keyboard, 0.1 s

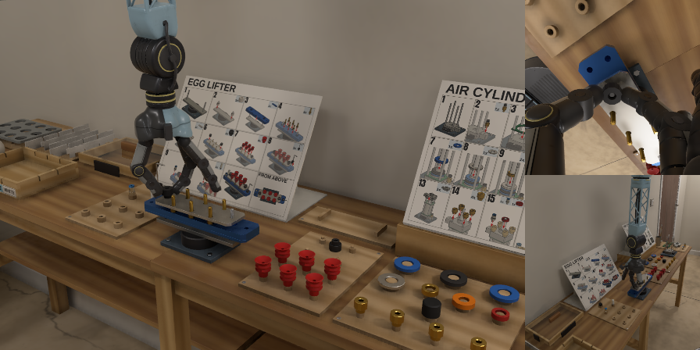R -206 484 1184, 0 100 0, 94 0 34, 19, tips 0 -23 175, 30 100 174, 0 19 178, -30 98 175. Base. Camera 1381, 0 36 93, 100 1 0

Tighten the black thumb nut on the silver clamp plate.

> x2 thumb 0 -10 4 middle 0 18 8
